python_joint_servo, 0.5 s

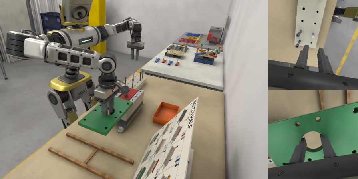R joints 115 51 -120 87 -74 81 27, 492 -311 1020, 0 0 -100, 7 -100 0, 35. L joints 128 77 -115 135 -75 93 148, 297 280 1051, 0 0 -100, -100 -3 0, 23. Torso joints 439. Base. Camera 832 -778 1436, -39 79 -47, 88 47 6
right.servo_j([2.011, 0.882, -2.102, 1.520, -1.284, 1.410, 0.471])
right.gripper.move(0.035)
left.servo_j([2.240, 1.350, -2.004, 2.352, -1.315, 1.628, 2.577])
left.gripper.move(0.023)
torso.move(0.439)
base.move(0.000, 0.000, 0.000)

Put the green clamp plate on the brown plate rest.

right.servo_j([1.885, 0.942, -2.148, 1.305, -1.307, 1.317, 0.211])
right.gripper.move(0.044)
left.servo_j([2.238, 1.356, -2.006, 2.355, -1.320, 1.627, 2.575])
torso.move(0.440)
